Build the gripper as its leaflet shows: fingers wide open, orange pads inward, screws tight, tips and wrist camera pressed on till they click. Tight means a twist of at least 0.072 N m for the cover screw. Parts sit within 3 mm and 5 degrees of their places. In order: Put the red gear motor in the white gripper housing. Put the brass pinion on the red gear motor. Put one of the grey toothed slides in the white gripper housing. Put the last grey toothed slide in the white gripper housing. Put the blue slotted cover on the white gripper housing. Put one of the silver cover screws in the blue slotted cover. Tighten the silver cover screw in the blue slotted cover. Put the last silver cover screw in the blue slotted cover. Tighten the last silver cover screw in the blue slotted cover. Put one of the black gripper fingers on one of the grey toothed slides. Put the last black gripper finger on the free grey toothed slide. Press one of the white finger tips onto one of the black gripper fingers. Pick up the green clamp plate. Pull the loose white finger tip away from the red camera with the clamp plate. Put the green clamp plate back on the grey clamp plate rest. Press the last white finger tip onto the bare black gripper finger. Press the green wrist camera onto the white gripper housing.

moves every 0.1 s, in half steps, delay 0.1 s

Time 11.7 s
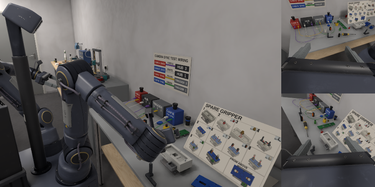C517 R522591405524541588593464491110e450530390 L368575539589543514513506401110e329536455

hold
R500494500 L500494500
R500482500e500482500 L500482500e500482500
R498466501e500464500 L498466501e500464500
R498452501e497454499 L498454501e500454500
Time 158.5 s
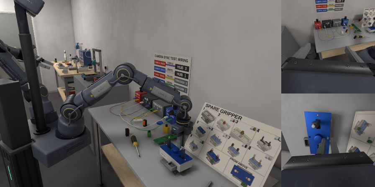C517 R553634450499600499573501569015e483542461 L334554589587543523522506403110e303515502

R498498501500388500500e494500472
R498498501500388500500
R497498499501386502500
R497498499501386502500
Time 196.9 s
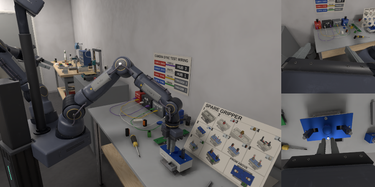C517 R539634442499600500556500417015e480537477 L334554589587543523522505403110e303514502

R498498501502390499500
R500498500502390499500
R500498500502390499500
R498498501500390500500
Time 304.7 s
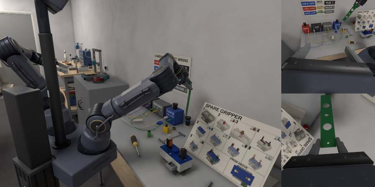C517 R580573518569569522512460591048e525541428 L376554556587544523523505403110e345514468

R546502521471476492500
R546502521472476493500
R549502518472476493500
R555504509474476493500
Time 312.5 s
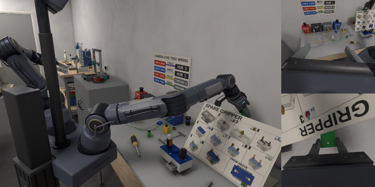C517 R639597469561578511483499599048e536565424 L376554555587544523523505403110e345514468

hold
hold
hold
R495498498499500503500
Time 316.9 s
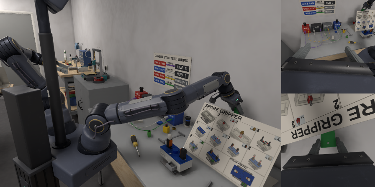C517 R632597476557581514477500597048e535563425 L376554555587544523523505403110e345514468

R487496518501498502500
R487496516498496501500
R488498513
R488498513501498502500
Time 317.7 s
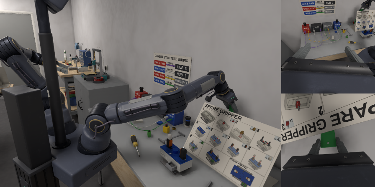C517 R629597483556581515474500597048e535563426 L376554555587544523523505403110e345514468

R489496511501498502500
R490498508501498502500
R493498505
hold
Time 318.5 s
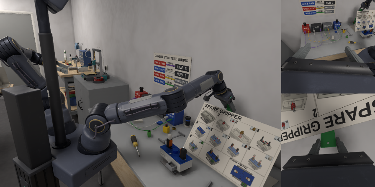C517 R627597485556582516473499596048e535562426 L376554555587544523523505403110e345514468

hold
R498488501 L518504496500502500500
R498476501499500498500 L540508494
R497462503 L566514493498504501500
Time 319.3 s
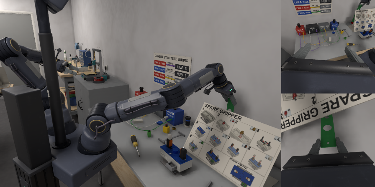C517 R628586486558580516473500596048e534559429 L398559554587546519519505402110e345515466

R501436502 L604522499498506501500
R503446501502502495500 L608524502499506503500
R501460502502502495500 L608524504501506502500
R498478501500500496500 L607522505500506500500
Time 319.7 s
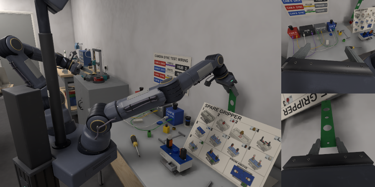C517 R628574487561577517475499597048e533554433 L421564554587547514514504401110e343513475

L607520505500506500500
L605520508500504500500
L605522508500504500500
L610522508499506503500
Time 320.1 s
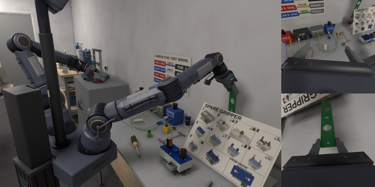C517 R628573487562576517474500597048e532553433 L444569556587548511510504401110e344510493

R497496499 L609522506499506503500
L606522503500506500500
L606524499500506500500
L605524495501506502500
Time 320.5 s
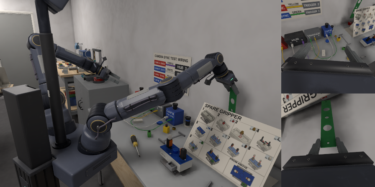C517 R629573487562576517474500597048e532553433 L467574557586550506505503400110e352510517

L605526491501506502500
L603526485498506501500
L606528480498506501500
L602530477501506502500
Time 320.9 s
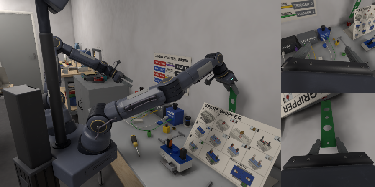C517 R629573487562576517474500597048e532553433 L490580555586551501500502400110e369514534

L603532472501506502500
L601534467501506502500
L598534465501506502500
L597534464501506502500
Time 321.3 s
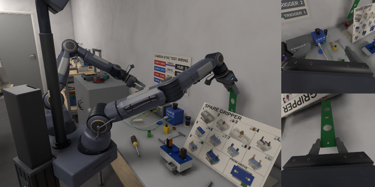C517 R629573487562576517474500597048e532553433 L511587549585553497496502400110e390518539

L600536465499508503500
L601538467499508503500
L598538470501506502500
L598538472501506502500
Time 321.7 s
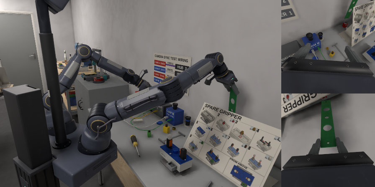C517 R629573487562576517474500597048e532553433 L533595542583555492490501400110e412525537

L601540473501506502500
L597542479501506502500
L594542482500506500500
L587542487500506500500
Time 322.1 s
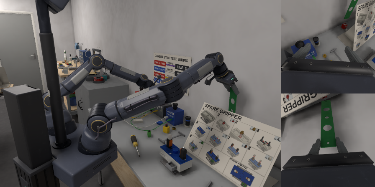C517 R629573487562576517474500597048e532553433 L554604537581557488486500401110e433538529

L573536490500504500500
L552524491500504500500
L532514494
L514506497502500499500
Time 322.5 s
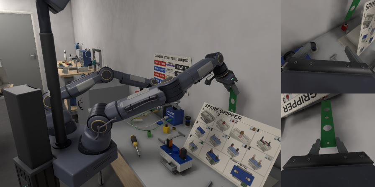C517 R629573487562577517474500597048e532553433 L568611535581557485482500402110e446556524

hold
L497498499
hold
R497498497500500500500
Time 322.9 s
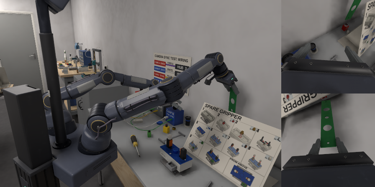C517 R629572487562576517474500597048e532553433 L570612535581557486482500402110e448559523

R501506480498500505500
R507514461498500511500
R510524447497500514500
R511536443495498515500
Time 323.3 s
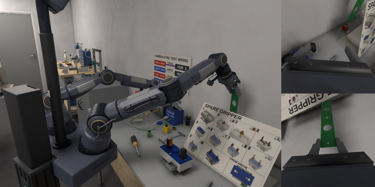C517 R630575482558580516474499597048e533554434 L570612535581557486482500402110e448560523

R507550450496500512500
R503560467498500507500
R498564484499500503500
R495562491
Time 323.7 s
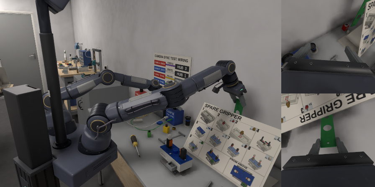C517 R632587473551585514474500596048e535558432 L570612535581557486482500402110e448560523

R492552496
R493538498
R496518500
R496504500
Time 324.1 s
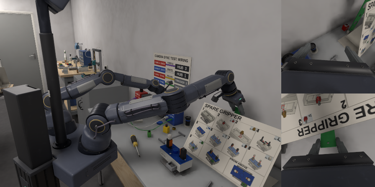C517 R632597473551585514474500596048e535563425 L570612535581557486482500402110e448560523

hold
hold
R497496503
R496496508
R492496512
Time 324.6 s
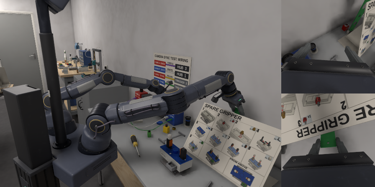C517 R632597473551585514474500596048e535563425 L570612535581557486482500402110e448560523

R488496513
R488496513
R488496513
R488496513
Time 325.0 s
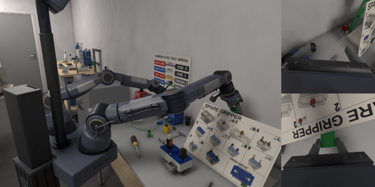C517 R631597476551585514474500596048e535563426 L570612535581557486482500402110e448560523

R489496511
R491496510501500502500
R492496507
hold
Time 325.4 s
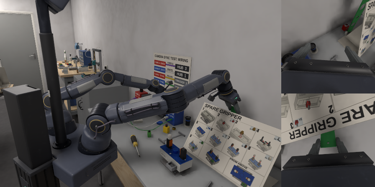C517 R629597478551585514474499596048e535562426 L570612535581557486482500402110e448560523

hold
R495496498
hold
hold
R499496503
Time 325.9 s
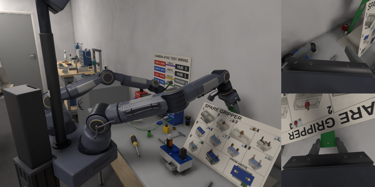C517 R629597479550585514474499596048e535562427 L570612535581557486482500402110e448560523

R501496504
R496498508
R491498510
R487496516
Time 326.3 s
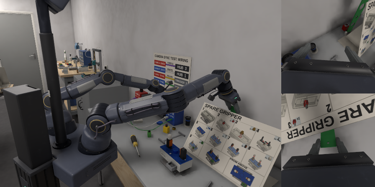C517 R630597479550585514474499596048e536562428 L570612535581557486482500402110e448560523

R485496516e502506506
R484496519
R485496518
R485496518
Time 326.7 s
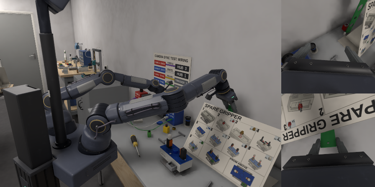C517 R627597483550585514474500596048e536563428 L570612535581557486482500402110e448560523

R484496519
R484496519
R485496518
R485496516
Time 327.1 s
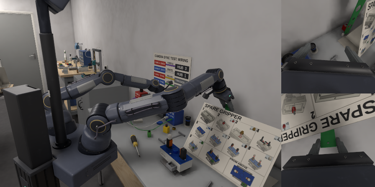C517 R625597487550585514474499596048e536562429 L570612535581557486482500402110e448560523

R486496514
R487496511
R491496510
hold
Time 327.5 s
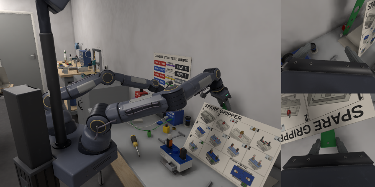C517 R623597490550585514474499596048e535561430 L570612535581557486482500402110e448560523

hold
hold
R498496501499494498500
R500496500499488498500
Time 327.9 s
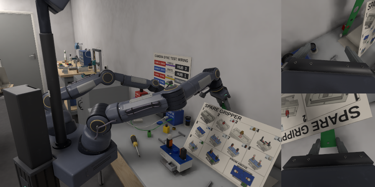C517 R622597491550585514474499596048e535561430 L570612535581557486482500402110e448560523

R502498499500484500500
R502498499502484499500
R503496501502486499500
R500496500500488500500
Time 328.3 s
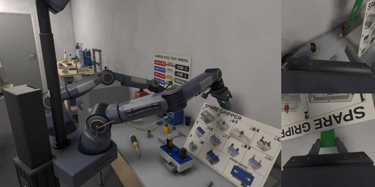C517 R623597491549585520464499593048e536563429 L570612535581557486482500402110e448560523

R496496506500492500500
R493496509
R490496512500496500500
R489496515
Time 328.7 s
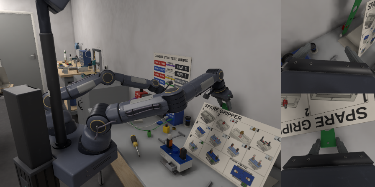C517 R624597492548585523458499591048e536563430 L570612535581557486482500402110e448560523

R487496518500496500500
R488496519500496500500
R488496519500496500500
R489496517502496499500
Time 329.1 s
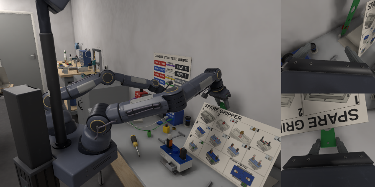C517 R622597496547585524456500590048e536563431 L570612535581557486482500402110e448560523

R490496512
R491496510500498500500
hold
hold
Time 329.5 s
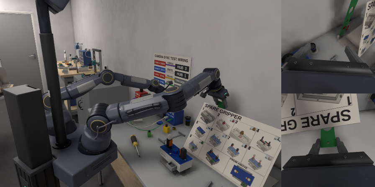C517 R621597499546585525454499589048e536563432 L570612535581557486482500402110e448560523

hold
R493498505
R491496510499498498500
R487496518499496498500
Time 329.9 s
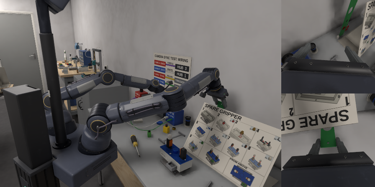C517 R620597500546585525454499589048e536563433 L570612535581557486482500402110e448560523

R486496520500494500500
R485496523
R484496521
R483496523
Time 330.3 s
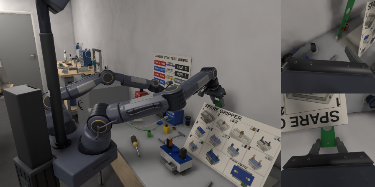C517 R618597504546585526451500587048e536563435 L570612535581557486482500402110e448560523

R483496523
R483498523
R482498522502498499500
R482496522
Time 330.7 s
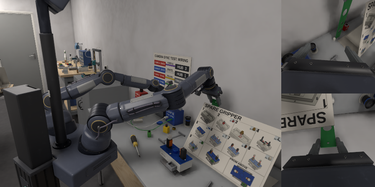C517 R615597509546585526451500587048e536563437 L570612535581557486482500402110e448560523

R482496522
R482496522
R484496521
R487496516
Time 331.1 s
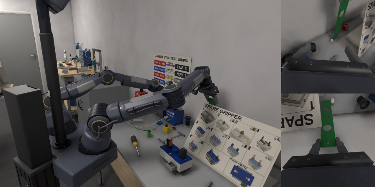C517 R612597514546585527450499587048e536563438 L570612535581557486482500402110e448560523

R490496512
hold
hold
R496498500
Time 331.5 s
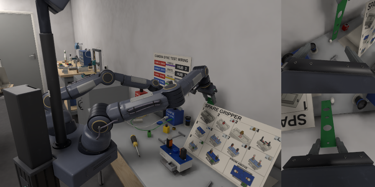C517 R611597516546585527450499587048e536562440 L570612535581557486482500402110e448560523

hold
R496494500 L492496501
R498486494 L478490508500498500500
R497472493 L459480515501496502500
R495456491500500496500 L436472524501494504500
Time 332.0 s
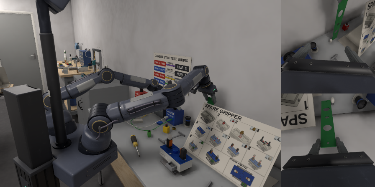C517 R611596516545585527450499587048e536562440 L567611536581558487483500401110e447557523

R490444495504502492500 L418470533500492504500
R478434498506506493500 L405470542500490504500
R463426503510510492500e490470485 L400470548500490504500
R438432510514518493500 L400474546500492504500
